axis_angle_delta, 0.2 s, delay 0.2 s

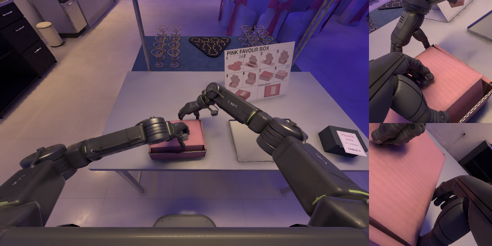R 577 -23 842, 0 7 -100, -2 100 7, 63, tips 12 2 105, 17 78 105, 4 77 105, -10 77 102, -23 78 90. L 438 -4 890, -13 -34 -93, -98 20 6, 52, tips 12 -7 104, 17 -72 105, 4 -71 106, -10 -71 102, -23 -74 92. Base. Head 0 53. Camera 128 0 1414, 60 0 -80, 0 -100 0

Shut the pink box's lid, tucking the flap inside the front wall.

right position: 0.0 0.0 0.0; rotation: 0.31 -0.13 0.94 0.1; gripper: 6.4; thumb: 0.1 0.0 0.0; index: 0.0 0.1 0.0; middle: 0.0 0.0 0.0; ring: 0.0 0.0 0.0; little: 0.0 0.0 0.0
left position: 0.0 0.0 -1.1; rotation: -0.09 1.00 0.00 5.8; gripper: 5.3; thumb: 0.0 -0.1 0.1; index: 0.0 0.0 -0.1; middle: -0.1 -0.1 0.0; ring: -0.1 -0.2 0.1; little: 0.0 0.0 0.0
base: 0.0 0.0 0.0
